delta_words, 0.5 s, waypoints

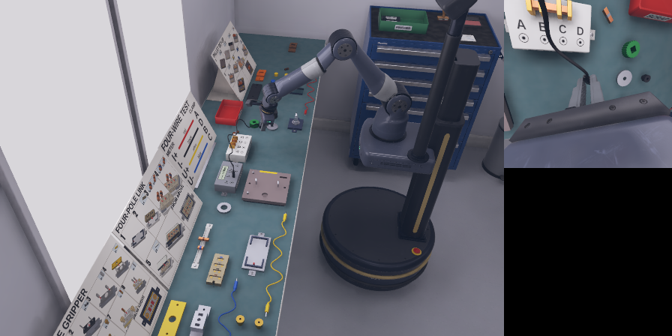R 46 1225 1705, -16 95 26, -14 -29 95, 11. Base. Camera 1335, 0 65 76, 100 0 0

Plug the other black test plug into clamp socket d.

R left 42 up 15 away 5 tipnear 7 cw 18 tipleft 26 close 11
